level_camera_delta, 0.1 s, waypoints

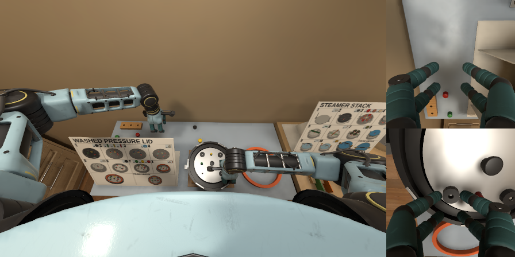R 156 638 118, 8 100 1, -4 0 100, 26, tips 18 -20 131, 19 22 131, -19 18 131, -19 -19 131. L -171 574 339, 0 100 0, -3 0 -100, 34, tips 18 25 131, 19 -25 131, -19 -25 131, -19 25 131. Base. Head 0 60. Camera 730, 0 87 49, 100 0 0

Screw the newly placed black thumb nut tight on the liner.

R500501503500480500483t500505500i500498500m500497500r500503500 L501500500500500500501t500501500i500500500m500500500r500500500 B500499500 E501498
